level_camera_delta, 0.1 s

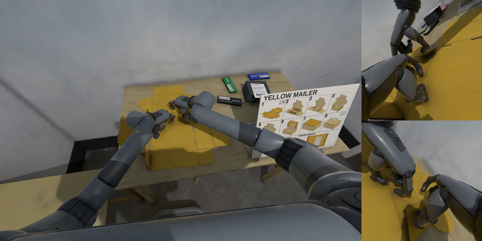R -10 627 506, -13 98 12, -70 -17 69, 33, tips 17 12 110, 27 80 112, 6 44 75, -13 40 67. L -74 658 445, 11 98 15, -62 19 -76, 14, tips 17 -24 105, 26 -65 109, 6 -44 75, -13 -40 67. Base. Head -6 54. Camera 663, 0 81 58, 100 0 0

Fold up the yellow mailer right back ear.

R512463488500498500499t500500500i501500500m500500500r500500499 L500490477501500498504t500505501i500500500m500500500r500500500 B500500501
